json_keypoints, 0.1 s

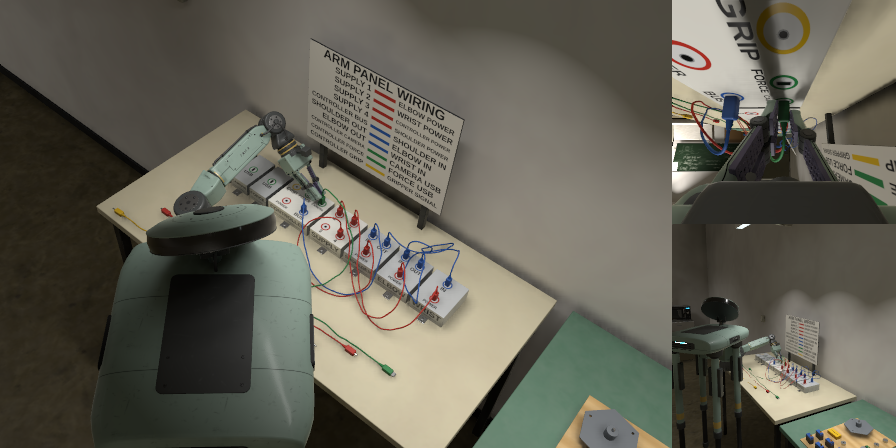R 729 -240 82, -52 -56 -64, 74 -68 1, 15. Base. Camera -743 -145 1586, 66 -7 -74, -5 -100 6
{"arm": {"points": [791.3, -172.0, 159.2, 716.5, -227.9, 81.8, 742.3, -251.6, 81.9]}, "base": [0.0, 0.0, 0.000]}

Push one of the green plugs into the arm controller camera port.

{"arm": {"points": [790.7, -171.6, 156.4, 711.6, -223.5, 78.8, 747.3, -255.9, 78.9]}}
